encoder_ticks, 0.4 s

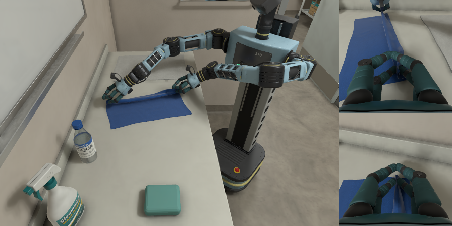R joints 82 43 -81 62 -143 58 -27, 743 -418 957, 70 -41 -59, -50 -87 1, 0, tips 19 -3 132, 19 6 133, -19 10 132, -19 -5 132. L joints 104 -5 -108 102 -148 53 5, 438 -234 957, 62 -61 -50, -70 -71 0, 0, tips 19 -3 129, 19 -12 130, -19 -2 130, -19 13 130. Torso joints 629. Camera 1187 422 1657, -55 -51 -66, -69 73 1
2981,2532,1125,2755,419,2710,1736,0,19,-3,132,19,6,133,-19,10,132,-19,-5,132,3229,1993,819,3210,363,2647,2106,0,19,-3,129,19,-12,130,-19,-2,130,-19,13,130,629

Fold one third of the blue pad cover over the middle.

2973,2512,1119,2744,399,2702,1761,8,19,-15,130,19,19,131,-19,20,131,-19,-20,131,3223,2009,803,3221,346,2639,2115,14,19,20,131,19,-20,131,-19,-20,131,-19,21,131,629
